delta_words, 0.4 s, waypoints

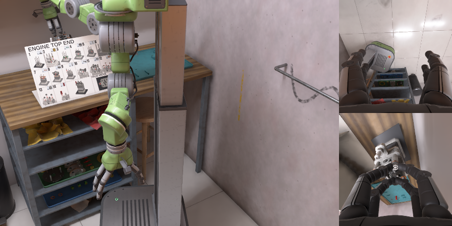R -595 752 1962, 21 98 4, -20 0 98, 6, tips 18 -11 145, 18 11 145, -18 4 145, -18 -6 145. L -144 858 896, 0 100 0, -88 0 -47, 126, tips 18 74 147, 18 -74 147, -18 -74 147, -18 74 147. Base. Camera 1782, 1 54 84, 100 -2 0

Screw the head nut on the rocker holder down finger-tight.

R up 1 near 6 cw 21 tipright 2 close 6t500525485i500463475m500463471r500537472 L right 0 tipaway 0 B500500500
